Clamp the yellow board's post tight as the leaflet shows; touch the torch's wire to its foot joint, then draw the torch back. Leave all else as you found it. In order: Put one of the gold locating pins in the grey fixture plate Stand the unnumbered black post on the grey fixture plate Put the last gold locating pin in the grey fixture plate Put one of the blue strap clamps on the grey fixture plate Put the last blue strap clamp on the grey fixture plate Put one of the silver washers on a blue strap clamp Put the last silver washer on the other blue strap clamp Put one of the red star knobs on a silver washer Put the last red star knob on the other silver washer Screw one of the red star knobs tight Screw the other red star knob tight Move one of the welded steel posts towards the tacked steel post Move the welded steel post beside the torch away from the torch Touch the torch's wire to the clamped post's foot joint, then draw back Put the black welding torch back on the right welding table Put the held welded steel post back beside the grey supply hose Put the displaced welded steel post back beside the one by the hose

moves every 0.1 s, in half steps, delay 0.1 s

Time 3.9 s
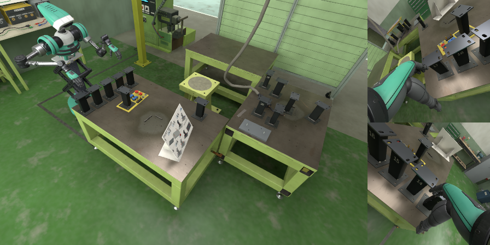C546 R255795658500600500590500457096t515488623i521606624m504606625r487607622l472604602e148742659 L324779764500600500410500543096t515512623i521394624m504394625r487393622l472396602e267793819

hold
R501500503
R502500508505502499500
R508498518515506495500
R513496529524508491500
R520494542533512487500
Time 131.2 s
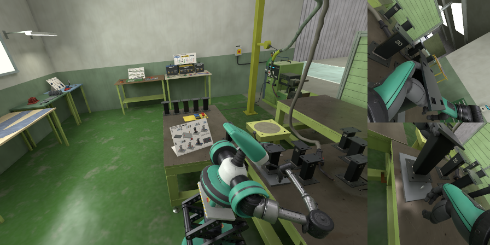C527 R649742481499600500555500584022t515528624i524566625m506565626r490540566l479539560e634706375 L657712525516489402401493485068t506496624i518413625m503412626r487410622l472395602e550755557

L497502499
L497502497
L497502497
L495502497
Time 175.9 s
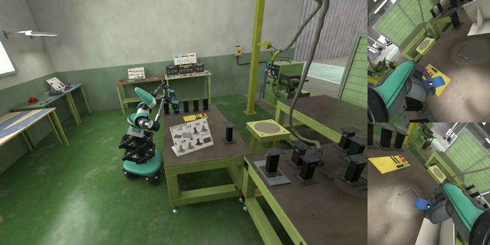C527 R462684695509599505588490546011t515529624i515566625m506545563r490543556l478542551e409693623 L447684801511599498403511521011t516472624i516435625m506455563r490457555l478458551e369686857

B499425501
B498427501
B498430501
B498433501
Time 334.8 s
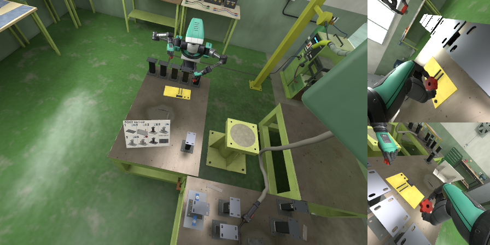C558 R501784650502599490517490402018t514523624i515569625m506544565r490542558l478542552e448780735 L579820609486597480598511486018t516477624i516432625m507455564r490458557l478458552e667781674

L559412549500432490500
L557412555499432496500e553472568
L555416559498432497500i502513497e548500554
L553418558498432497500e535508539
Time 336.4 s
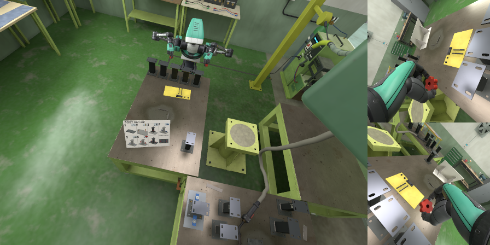C558 R501784650502599490517490402019t515523624i515569625m506544565r490542558l478542552e447779736 L604784631516596479565505576019t515477624i516431625m507455564r490457557l478459552e681775691

B497480500
B496473500
B494466501
B493460501
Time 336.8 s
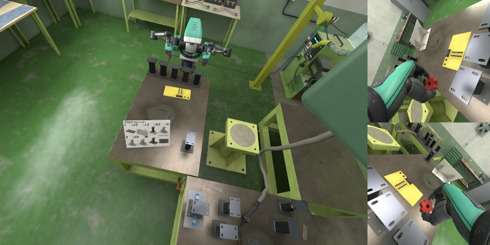C558 R494784652502599490517490402019t515523624i515569625m506544565r490542558l478542552e441779738 L597784634516596479565505575019t515477624i516431625m507455565r490457557l479459552e674775693

B492455501
B492449500
B491444501
B491440501
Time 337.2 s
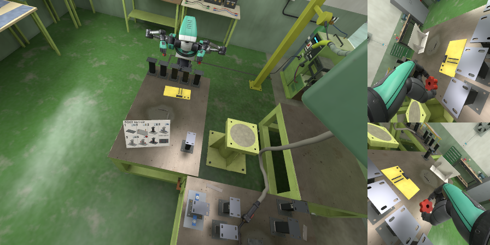C558 R475784659502599490517490402019t515523624i515569625m506544565r490542558l478542552e419779746 L578784641516596479565505576019t515477624i516431625m507455565r490457557l479459552e652775702

B490437501
B489435500
B489433501
B489432501
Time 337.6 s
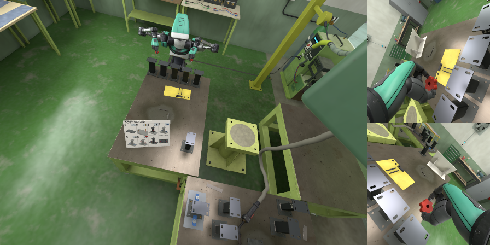C558 R454784666502599490518490402019t515523624i515569625m506544565r490542558l478542552e400779752 L557784648516596479565505576019t515477624i516431625m507455565r490457557l479459552e634775708

B489431501
B488432500
B489432500
R478512493500502497500 B490435500
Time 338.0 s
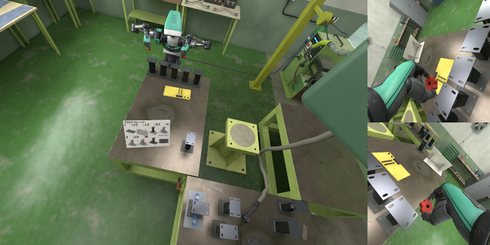C558 R431782676501599489518489402019t515523624i515569625m506544565r490542558l478542552e374780761 L534783658515597479565506576019t515477624i516431625m507455565r490457557l479459552e608775717

B491438501
B491443501
Rt501507499i501494499 B491448502
Rt501506499i501495499 B491453501
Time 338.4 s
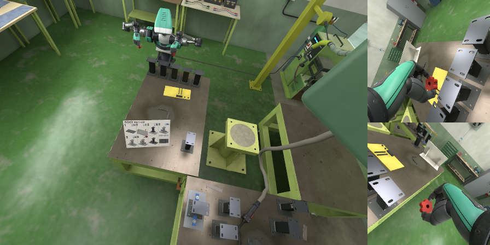C558 R402784684502599490517489402019t515523624i515569625m506544565r490542558l478542552e346779770 L505784666517596479565505576019t515477624i516431625m507455565r490457557l479459552e579775728

B492457500
B495460502
Lt502494499i500506499r500501501 B496467501
B496476500
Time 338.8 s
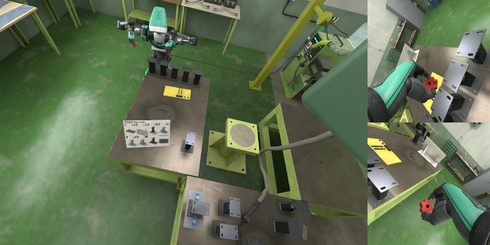C558 R385785688502599490517490402019t515523624i515569625m506544565r490542558l478542552e330780776 L488784671517596480565505576019t515477624i516431625m507455565r490457557l479459552e565775734

B496484500
B498491500
B500497500
Lt499494499 B501497504
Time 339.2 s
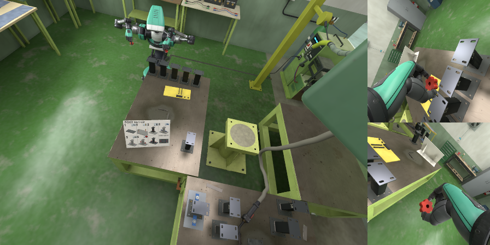C558 R380784692502599489518489402019t515523624i515569625m506544565r490542558l478542552e326780778 L484783675517596479564505576019t517478624i515431626m507455565r490458558l479459552e561775736

B500493511
B500487519
B500482526
B501475535
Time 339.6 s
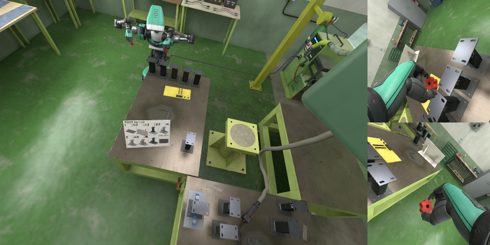C558 R381783691502599489520489403019t515523624i515569625m506544565r490542558l478542552e324780774 L485783676517596480562505578019t516477624i515431626m507455565r490458558l479459552e559775739

B501470542
B502465549
B502461555
B502456561
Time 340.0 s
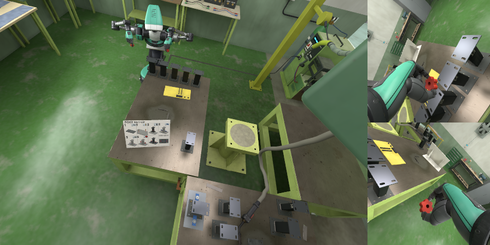C558 R384784683503599490533490406019t515523624i515569625m506544565r490542558l478542552e316779756 L489784682520596482552505585019t516477624i515431626m507455565r490458558l479459552e554775756

B502453566
B503449571
B504446575
B504443579
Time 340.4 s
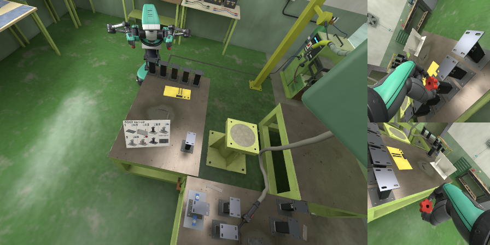C558 R390784674505599491550489414019t515523624i515569625m506544565r490542558l478542552e310780732 L493784692523596486535505594019t516477624i515431626m507455565r490458558l479459552e543775778

B504439582
B505438586
B506437589
B506437591
